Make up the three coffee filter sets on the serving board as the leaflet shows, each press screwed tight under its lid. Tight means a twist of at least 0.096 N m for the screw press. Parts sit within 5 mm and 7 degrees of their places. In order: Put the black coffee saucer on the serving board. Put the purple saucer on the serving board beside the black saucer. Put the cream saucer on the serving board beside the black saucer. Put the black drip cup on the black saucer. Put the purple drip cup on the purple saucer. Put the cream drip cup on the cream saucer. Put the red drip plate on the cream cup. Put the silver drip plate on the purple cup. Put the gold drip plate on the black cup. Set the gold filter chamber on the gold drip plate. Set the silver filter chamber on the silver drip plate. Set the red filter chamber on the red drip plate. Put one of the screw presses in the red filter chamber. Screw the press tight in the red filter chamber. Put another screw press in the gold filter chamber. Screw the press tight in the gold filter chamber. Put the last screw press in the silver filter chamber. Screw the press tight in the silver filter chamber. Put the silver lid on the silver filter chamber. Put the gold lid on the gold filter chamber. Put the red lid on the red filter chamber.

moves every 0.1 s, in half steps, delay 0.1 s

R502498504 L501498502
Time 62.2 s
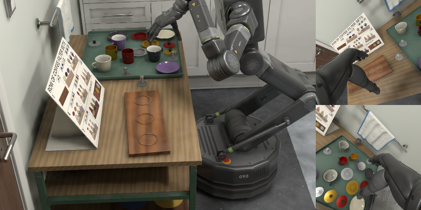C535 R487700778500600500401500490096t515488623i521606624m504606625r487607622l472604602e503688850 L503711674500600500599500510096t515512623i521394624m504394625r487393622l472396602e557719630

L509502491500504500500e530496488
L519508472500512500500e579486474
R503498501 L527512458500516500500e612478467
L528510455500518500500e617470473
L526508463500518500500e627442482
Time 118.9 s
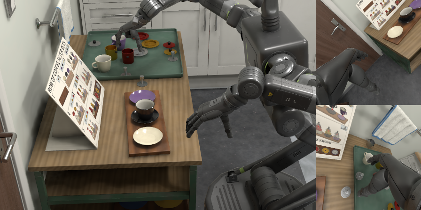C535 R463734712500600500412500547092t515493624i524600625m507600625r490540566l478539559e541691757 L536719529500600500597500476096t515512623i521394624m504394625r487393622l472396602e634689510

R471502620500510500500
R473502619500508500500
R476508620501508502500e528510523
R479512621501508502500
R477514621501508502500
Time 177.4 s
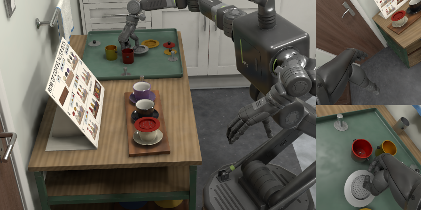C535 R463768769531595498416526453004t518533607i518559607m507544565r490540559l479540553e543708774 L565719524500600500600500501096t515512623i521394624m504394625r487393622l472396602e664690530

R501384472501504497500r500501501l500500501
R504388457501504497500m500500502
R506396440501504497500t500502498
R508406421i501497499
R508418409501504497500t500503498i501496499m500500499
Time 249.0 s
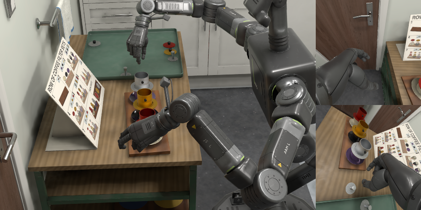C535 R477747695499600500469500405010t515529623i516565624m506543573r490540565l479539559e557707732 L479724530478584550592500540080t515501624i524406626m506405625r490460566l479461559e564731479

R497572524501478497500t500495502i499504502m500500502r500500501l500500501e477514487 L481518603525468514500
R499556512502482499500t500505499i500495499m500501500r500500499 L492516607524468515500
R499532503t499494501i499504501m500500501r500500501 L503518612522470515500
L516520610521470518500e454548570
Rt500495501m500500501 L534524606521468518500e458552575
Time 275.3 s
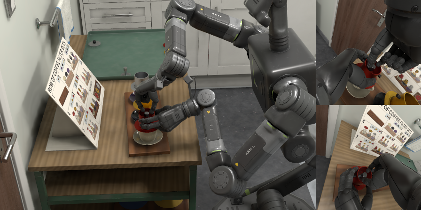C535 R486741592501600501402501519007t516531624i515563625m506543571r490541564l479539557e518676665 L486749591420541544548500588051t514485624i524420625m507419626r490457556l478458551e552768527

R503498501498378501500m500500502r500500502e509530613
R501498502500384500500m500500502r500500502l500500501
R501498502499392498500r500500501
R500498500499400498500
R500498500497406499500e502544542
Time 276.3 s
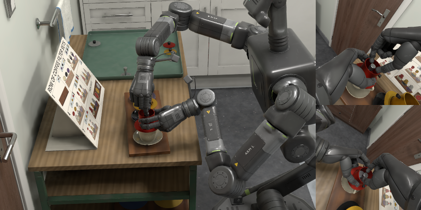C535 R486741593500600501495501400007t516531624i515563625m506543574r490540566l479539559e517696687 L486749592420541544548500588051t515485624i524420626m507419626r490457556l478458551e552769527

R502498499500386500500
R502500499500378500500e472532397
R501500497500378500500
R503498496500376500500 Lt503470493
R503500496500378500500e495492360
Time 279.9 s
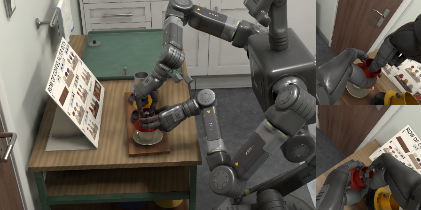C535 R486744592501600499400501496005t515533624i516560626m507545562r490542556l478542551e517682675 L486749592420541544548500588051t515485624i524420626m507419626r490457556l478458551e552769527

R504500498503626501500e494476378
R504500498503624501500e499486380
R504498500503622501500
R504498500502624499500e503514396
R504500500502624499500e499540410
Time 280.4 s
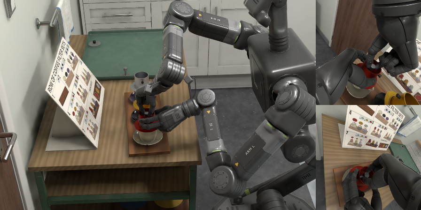C535 R486744592500600499435501576005t516532624i516560626m507545562r490542556l478542551e517680649 L486749591420541544548500588051t515485624i524420626m507419626r490457556l478458551e552769527

R504500500502624499500e503538417
R504498500502606499500e510518431
R504498500500564500500
R504498498500524500500
R503500501
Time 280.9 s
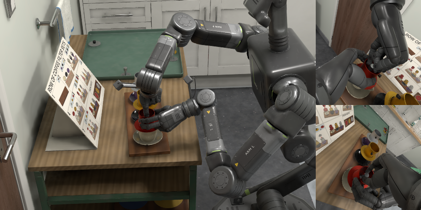C535 R486744592500600500499500600005t516532624i516560626m507545562r490542556l478542551e518684636 L486749591420541544548500588051t515485624i524420626m507419626r490457556l478458551e552769527

R503498501500500500500
hold
hold
Rt500512496i502487495r499501500
R503494501t500505499i501494499r500501500
R503486501t500499500i500501500r500499500e505486497
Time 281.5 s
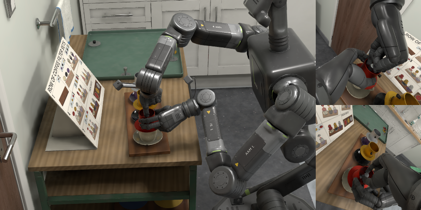C535 R486744592500600500499500600005t516532624i516560626m507545562r490542556l478542551e518684636 L486749591420541544548500588051t515485624i524420626m507419626r490457556l478458551e552769527

R505478502500494500500t500499500i500501500r500499500 L500498504
R504478503500456500500t500498500i500501500e497488529 Lt501470493m500514497
R503486505500412500500t500498500i500501500 L500498504
R500496504500384500500t500499500i500503500m500500502r500500502l500499501e499462571
R500498504500378500500t499500500m500499507r500498503l501497503e508446575
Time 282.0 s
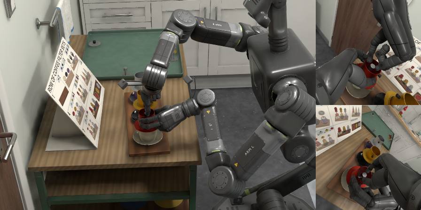C535 R486741592500600500454500589009t516530624i516562626m507545563r490541557l478541551e518679644 L486749592420541544548500588051t515485624i524420626m507419626r490457556l478458551e552769527

R501498502500380500500i499501499m500499505r500499506l501498505
R501498502500380500500m500499507r500499504
R501496502500378500500i500499500m500500505r500500503l500500502
R501496502500378500500m499500505r500500502l500500502
R503500501499378498500r500500502
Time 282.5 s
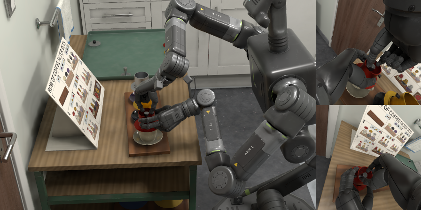C535 R486741592500600501400500509008t515530625i515564626m507543572r490540562l479539556e519675667 L486749592420541544548500588051t515485624i524420626m507419626r490457556l478458551e552769527

R503500501497380499500m500500502r500500502e507540610
R501500502497388499500r500500502l500500502
R501498502498396501500m500500501r500500502
R501498502498404501500r500500502
R500498500499408498500l501500501
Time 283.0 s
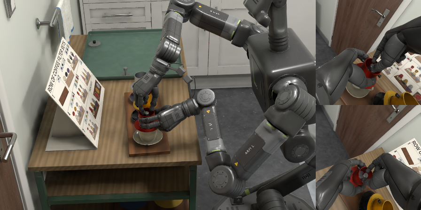C535 R486741592500600501427501432008t515530625i516563626m506543574r490540565l478539559e520685687 L486749592420541544548500588051t515485624i524420626m507419626r490457556l478458551e552769527

R498498501499408498500e494544514
R500498500499408498500
R500498500498408501500
R502500499500402500500e476554460
R500500500500392500500
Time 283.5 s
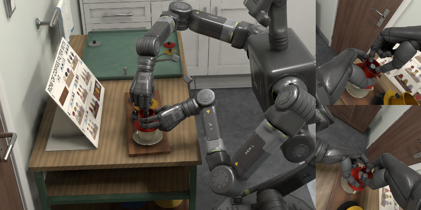C535 R486741593500600501502501400008t515530624i516563626m506543574r490540566l479539559e517697686 L486749592420541544548500588051t515485624i524420626m507419626r490457556l478458551e552769527

R502498499500384500500
R502498499500378500500e473524390 Lt503470493i498515498
R502498499500376500500
R502496499500376500500
R504500498502388499500e501492370 L502498499
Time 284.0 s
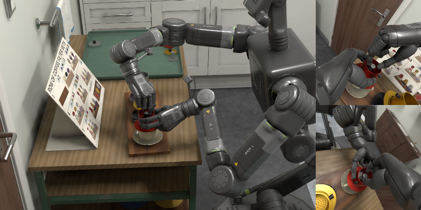C535 R486741592500600499585499447008t515530624i516563626m506543574r490540566l479539559e511703661 L486749592420541544548500588051t515485624i524420626m507419626r490457556l478458551e552769527

R504508498503432501500
R503514501504472503500
hold
hold
hold
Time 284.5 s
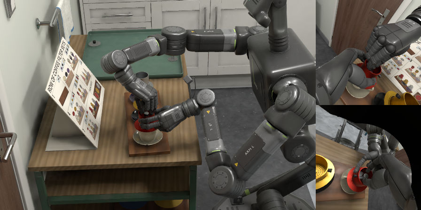C535 R486743592500600500597500475009t515530625i516563626m506543574r490540566l479539559e512702651 L486749592420541544548500588051t515485624i524420626m507419626r490457556l478458551e552769527

R500500500
Ri500496500
R500502500i500494500
R502502499i501494500
R502502499t500502499i500497499
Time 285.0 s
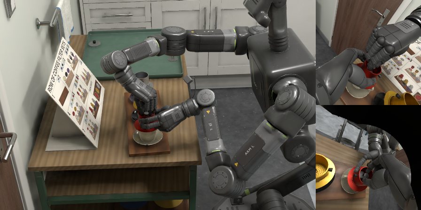C535 R486743592500600500597500475007t515530625i516560626m506543574r490540566l479539559e512702650 L486749592420541544548500588051t515485624i524420626m507419626r490457556l478458551e552769527

R501502502500508500500t500508498i501493497m500500499r500500499l500500499
R501500502500544500500t501514496i502488495m500500497r500500497l500500497
R501500502500586500500t501516496i502486495e499508596
R501500502498616501500m500500497r500500497
R502498504498624501500i502486495m500500497r500500497l501501498e515496633
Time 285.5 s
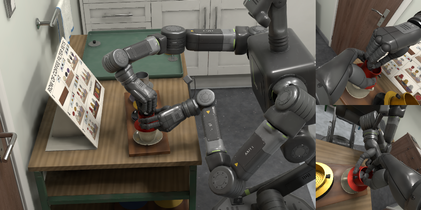C535 R486744592499600501582501443005t514532624i516559625m506544572r490540563l479539557e512703664 L486749592420541544548500588051t515485624i524420626m507419626r490457556l478458551e552768527

R501498502498626501500t503514496m500500497r500500497l501501498
R503498501498622501500m500500497r500500497l501501498e526470604
R503498501497612499500m500500497r500500497l500500498e528446578
R503500501497602499500
R501500502498596501500m500500497r500501497l500500498
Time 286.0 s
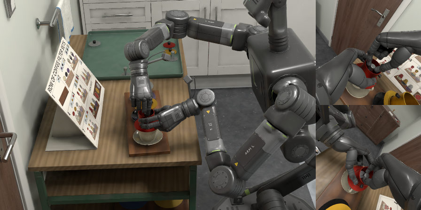C535 R486744592500600501499501400005t514532624i516559625m506544567r490540559l479540554e518694687 L486749592420541544548500588051t515485624i524420626m507419626r490457556l478458551e552769527

R503500501498590501500
R503500501498588501500t504514496m500500497l500501498e518424491
R503502501500588500500e507448478
R503500501503592501500m500501498r499501499e493490470 Le496496497
R503502501503598501500e480516459
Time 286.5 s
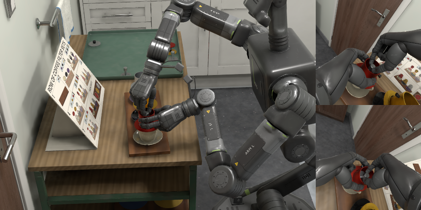C535 R486744592501600500426501433005t514533624i516560626m506544564r490541557l479541551e520682685 L486749592420541544548500588051t515485624i524420626m507419626r490457556l478458551e552769527

R501500502501608502500
R502500499501618502500t503513496r500502499l500501500
R504500498501622502500
R504500498503626501500e489482383
R504500500502626499500e498480378
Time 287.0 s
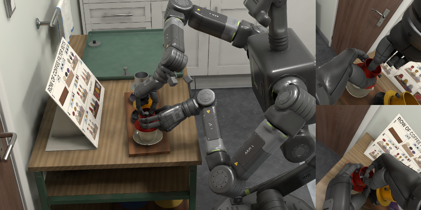C535 R486744593500600499400500510005t515532624i516559626m506545563r490543556l478542551e516681666 L486749592420541544548500588051t515485624i524420626m507419626r490457556l478458551e552768527

R504500500502624499500
R504500500503624501500e506502392
R504500500502624499500e499534405
R504498500502624499500
R505500502502616499500e509524427
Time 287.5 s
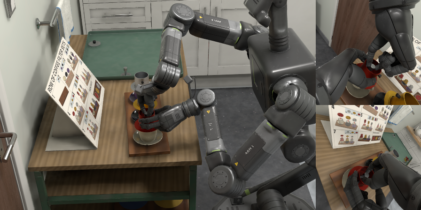C535 R486744592500600499456501590005t515532624i516559626m506545563r490543556l478542551e516684643 L486749592420541544548500588051t515485624i524420626m507419626r490457556l478458551e551768527

R505500502502578499500
R504498500502536499500
hold
hold
hold
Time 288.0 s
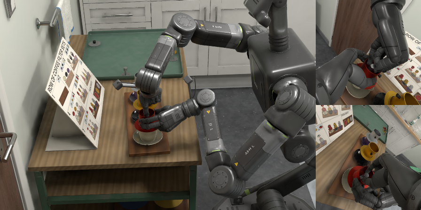C535 R486744592500600500500500600005t516532624i516559625m506545563r490543556l478542551e518685636 L486749592420541544548500588051t515485624i524420626m507419626r490457556l478458551e552768527

R504496500t501507498i501493498
R504494500t499500500i500499500e504492498
R504484498t500499500i500501500e507484492
R504478498500492500500t500498500i500502500
R502478499498456501500e498486526
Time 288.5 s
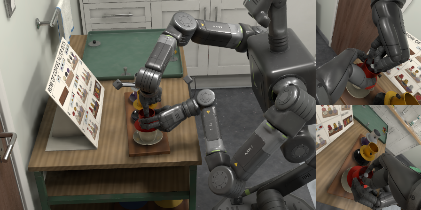C535 R486742592500600500498500600007t516531624i516561626m506545563r490543556l478542551e519682635 L486749592420541544548500588051t515485624i524420626m507419626r490457556l478458551e552768527

R501490502498414501500t500499500i500502500m500500501e489490551
R501494502500386500500m500501503r500499502l500500503e498464569
R501496502500378500500m500499506r500498506l501498505e508446575
R502494504500378500500m500497506r500498504l500499503e505460590
R502502504500378500500m500499506r500498506l501498505
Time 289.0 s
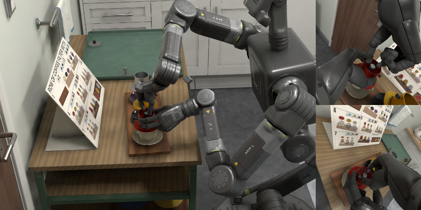C535 R486741592501600500417500556009t516530624i516563626m506543569r490541560l478540555e519675651 L486749592420541544548500588051t515485624i524420626m507419626r490457556l478458551e551768527

R501498502498378501500m500501504r500499505
R501500502500378500500t499501500m500501504
R504498503500378500500l500500502e506524617
R503496501500380500500r500500501
R503496501497386499500r500500501
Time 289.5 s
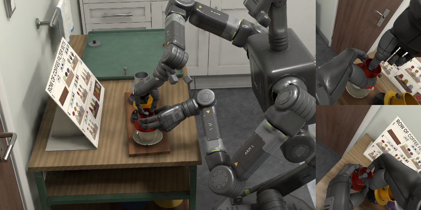C535 R486741592500600501405501469008t515531624i516563626m507544574r490540565l479539559e519678677 L486749592420541544548500588051t515485624i524420626m507419626r490457556l478458551e552768527

R500500500497396499500
R498500501497402499500m500500501
R497500499497406499500e498546530
R500500500499408498500
R500498500499408498500e486548496
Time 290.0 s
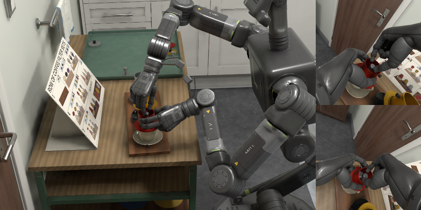C535 R486741592500600501464501407008t515531624i516563626m507544574r490540566l479539559e519689688 L486749592420541544548500588051t515485624i524420626m507419626r490457556l478458551e552768527

R500498500500406500500
R499500498500398500500
R502500499500390500500e473550433
R502500499500382500500
R502498499500378500500
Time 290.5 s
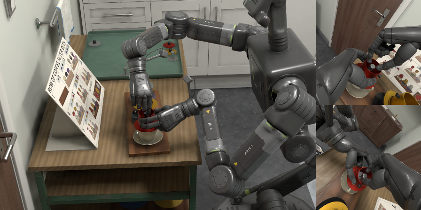C535 R486741592499600500549501413008t515531624i516563626m507544575r490540566l479539559e514701677 L486749592420541544548500588051t515485624i524420626m507419626r490457556l478458551e552768527

R504500498500376500500e481508372
R504500498500376500500
R502502499500394500500
R502510499503434501500
R501514502
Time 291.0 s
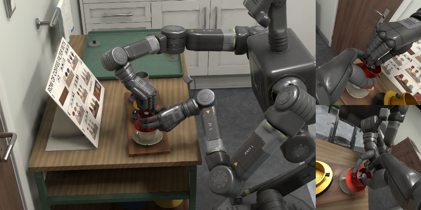C535 R486742591501600498596499473008t515531624i516563626m507544575r490540566l479539559e512702651 L486749592420541544548500588051t515485624i524420626m507419626r490457556l478458551e551768527

R502512504
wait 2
Ri499501500
Rt501500500
R501500502
R502500504i500498500
Ri501494500 Lt501470493i499514498m499514497
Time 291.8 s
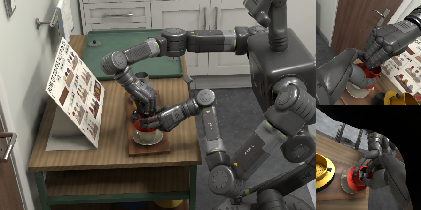C535 R486744592500600500597500474009t515530625i515563626m507544575r490540566l479539559e512703650 L486749592420541544548500588051t515485624i524420626m507419626r490457556l478458551e552768527

R502500504
hold
Rt500506499i501495498m500500499
Rt501512497i502490496m500500497r500500497l500500498
Rt501516495i502486494l501500497
Rm500500497r500500497
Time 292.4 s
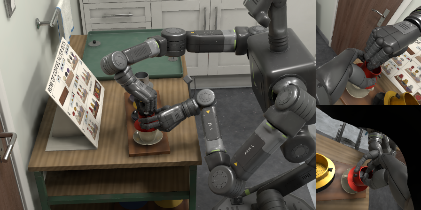C535 R486744592500600500597500474005t515532624i516559626m507544573r490540565l478539558e512703650 L486749592420541544548500588051t515485624i524420626m507419626r490457556l478458551e551768527

R503498501500502500500i502485495m500500497r500500497l501501497
R503498501500536500500m500500497r500500497e498498539
R501498502500580500500m500500497l500500498
R500498504500612500500t502514496m500500497r500500497l500500498
R502498504498622501500e513500634
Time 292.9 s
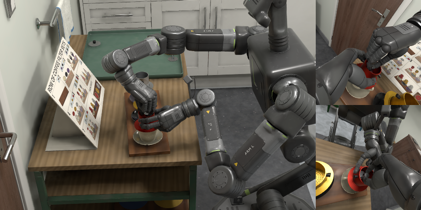C535 R486744592499600501584501445005t514532624i516559626m507544568r490540560l479540555e512704663 L486749592420541544548500588051t515485624i524420626m507419626r490457556l478458551e552768527

R502498504498624501500m500500497r500501497l500501498
R504498503498624501500
R503498501497616499500t504513496m500500497l500501498e529450584
R503498501498604501500m500500497r499501499
R501498502498598501500
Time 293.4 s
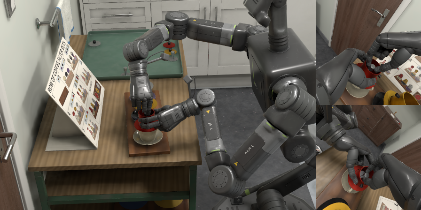C535 R486744592500600501502501400005t514532624i516559626m507544565r490541557l478541552e517695686 L486749592420541544548500588051t515485624i524420626m507419626r490457556l478458551e552768527

R503498501498592501500e521430514
R503498501498588501500m500501499r500501499
R503498501500588500500
R503498501502592499500e494482472 Le501500502
R502498499503596501500e481514460
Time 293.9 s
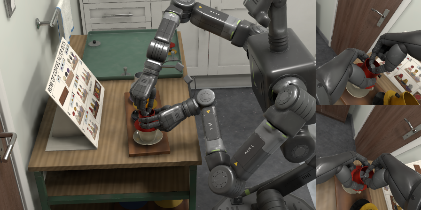C535 R486744593501600500434500425005t515533624i516560626m507545562r490542556l478541551e521682686 L486749592420541544548500588051t515485624i524420626m507419626r490457556l478458551e551768527

R502500499501606502500
R502498499501616502500
R502498499501622502500e486472394
R502496499503624501500
R502496499503624501500e496478379
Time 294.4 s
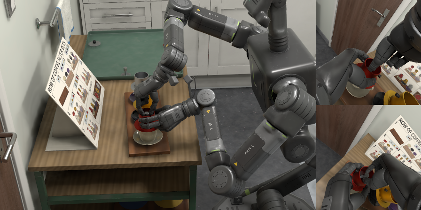C535 R485744593501600499400501506005t515532624i516559626m507545562r490542556l478541551e516681667 L486749592420541544548500588051t515485624i524420626m507419626r490457556l478458551e552768527

R504496500502626499500
R504496500502624499500e505500391
R503496501502622499500
R503496501503622501500
R504498503503620501500e506530422
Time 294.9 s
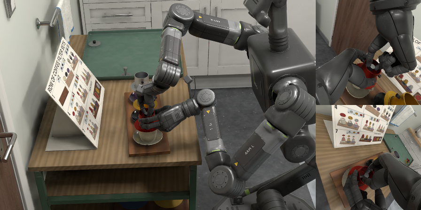C535 R486744593501600499453501588005t516532624i516559626m507545562r490542556l478541551e517683643 L486749592420541544548500588051t514485624i524420626m507419626r490457556l478458551e552768527

R503498501500586500500e509510445
R503496501500542500500
hold
hold
hold
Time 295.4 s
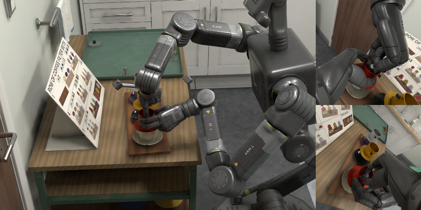C535 R486744593500600500500500600005t516532624i516559626m507545562r490542556l478541551e518684636 L486749592420541544548500588051t515485624i524420626m507419626r490457556l478458551e552768527

Rt501509498i501491497
R503494501t500501500i500498500
R503484501t500499500i500501500
R503476501500494500500t500499500i500501500
R503480501500456500500t500498499i500502499e498488526
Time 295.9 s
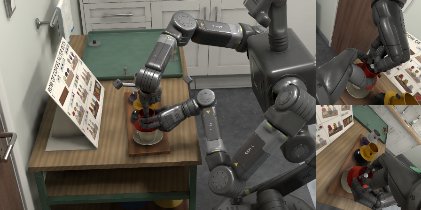C535 R486742592500600500498500600007t516531624i516560626m507545562r490542556l478541551e518683636 L486749592420541544548500588051t515485624i524420626m507419626r490457556l478458551e552768527

R501490502500414500500t500499500i500504500m500500502r500499502l500499502
R501498502498384501500m500500504r500499504l500499503e501458570 Lt503470493
R501498502498378501500m499498508e507448576
R504498503500378500500t499501500m499499504r500499506l501499505
R503498501500380500500m500498505r500499505
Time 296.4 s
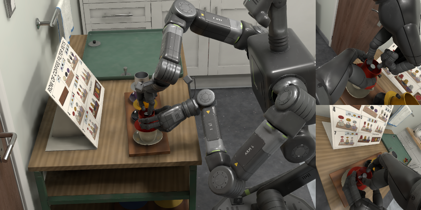C535 R486741592500600500417500556009t515530624i516564626m506544569r490540562l479540556e519674652 L486749592420541544548500588051t515485624i524420626m507419626r490457556l478458551e552768527

R503500501500378500500m500499504r500499504l500500503
R501500502500378500500r500500502l500500502
R501498502500378500500r500500502
R503498501499378498500m500501502
R501498502497386499500l500500501e510538590
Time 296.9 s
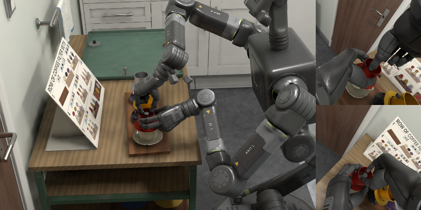C535 R486741592501600501408501460008t515530624i516564626m506543573r490540566l479540559e519679677 L486749592420541544548500588051t515485624i524420626m507419626r490457556l478458551e552768527

R500498500497396499500
R500498500497404499500
R500498500497408499500
R500500500497410499500e492550515
R500500500500408500500
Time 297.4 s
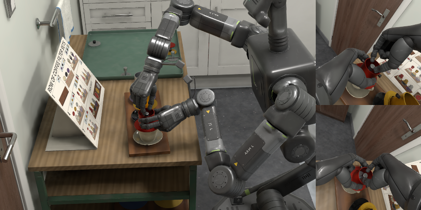C535 R486741592500600501464500407008t515531624i516564626m506543574r490540566l478540559e520690689 L486750592420541544548500588051t515485624i524420626m507419626r490457556l478458551e552769527

R499498498500406500500e481552478
R501498497500402500500
R501498497500394500500
R504500498500384500500e471538411
R502498499500376500500
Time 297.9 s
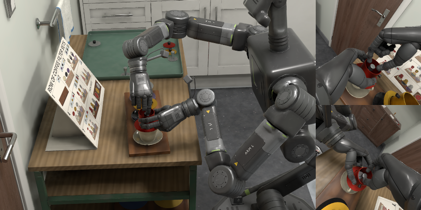C535 R486741592500600500548500412008t515531624i516564626m506543574r490540566l478540559e514701678 L486750592420541544548500588051t515485624i524420626m507419626r490457556l478458551e552768527

R502498499500376500500
R504496498500376500500e491496362
R504500500502388499500
R503506501503432501500
R502514504503472501500
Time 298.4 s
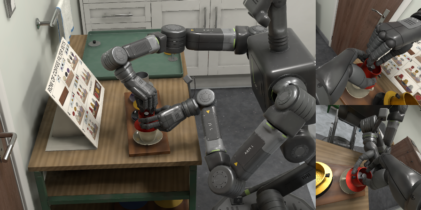C535 R486742591501600499596499472008t515531624i516564626m506543574r490540566l478540559e512702651 L486749592420541544548500588051t515485624i524420626m507419626r490457556l478458551e552768527

R500512504
hold
Ri499500500
R503498501501500502500
hold
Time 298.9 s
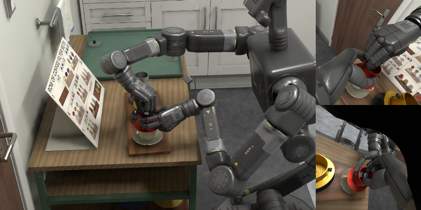C535 R486743592500600500597500475008t515530624i515563626m506543574r490540566l478540559e512703650 L486749592420541544548500588051t515485624i524420626m507419626r490457556l478458551e552768527

hold
R501500502
Rt500499501i500496500
R501502502i501494500
R501504502t500499500i501494500
Rt500503499i500497499
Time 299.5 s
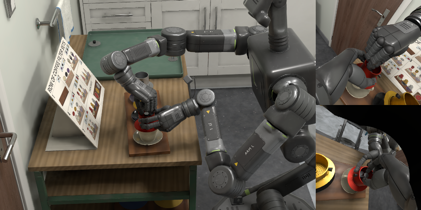C535 R486744592500600500597500475008t515529625i516560626m506543574r490540566l478540559e512703650 L486749592420541544548500588051t515485624i524420626m507419626r490457556l478458551e552768527

Rt501508498i501494498m500500499r500500499l501500499 Lt501470493
Rm500500497r500500497l501500497
Ri501493498
Rm500500497r500500497
Rm500500497r500500497l500500498
